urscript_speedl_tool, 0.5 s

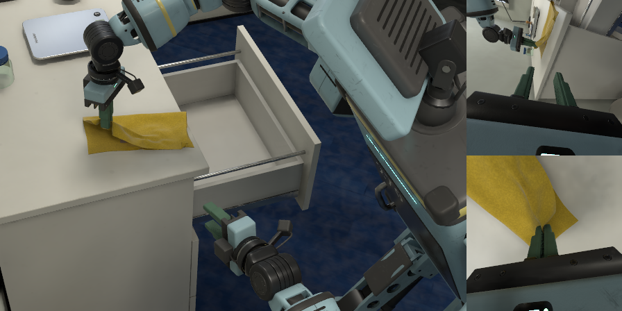R -208 1202 1283, -1 100 -8, -31 -8 -95, 2. L 32 1165 985, -55 21 81, 12 98 -17, 36. Camera 2064, 5 71 70, 100 -6 0

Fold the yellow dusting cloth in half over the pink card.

speedl(in_tool([-0.032, -0.102, -0.021, -0.32, 0.10, 0.00]), a=5) # right
rq_move(246) # right
speedl(in_tool([0.000, 0.000, 0.000, 0.00, 0.00, 0.00]), a=5) # left
rq_move(172) # left
